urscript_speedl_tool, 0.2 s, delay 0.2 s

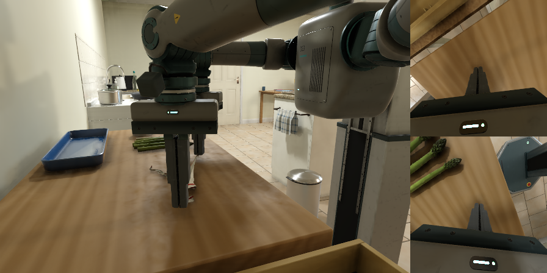R -21 207 669, 0 100 0, 95 0 -31, 2. L -46 202 376, 0 100 1, -100 0 7, 2. Base. Camera 235, 0 24 97, 100 2 0

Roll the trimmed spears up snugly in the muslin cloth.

speedl(in_tool([0.000, 0.000, 0.000, 0.00, 0.00, 0.00]), a=5) # right
rq_move(249) # right
speedl(in_tool([-0.003, 0.000, 0.000, 0.00, 0.00, 0.00]), a=5) # left
rq_move(249) # left
set_base([0.000, 0.000, 0.00])
